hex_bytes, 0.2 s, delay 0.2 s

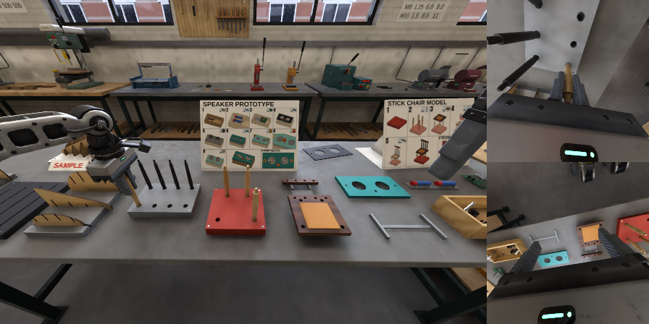R 313 124 163, 0 100 0, -100 0 0, 110. L -337 340 349, 0 100 0, 0 0 -100, 15. Base. Head 0 35. Camera 1284, 0 57 82, 100 0 0

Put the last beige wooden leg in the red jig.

80080080080080080000080D80472D800800800FFA800800800800800
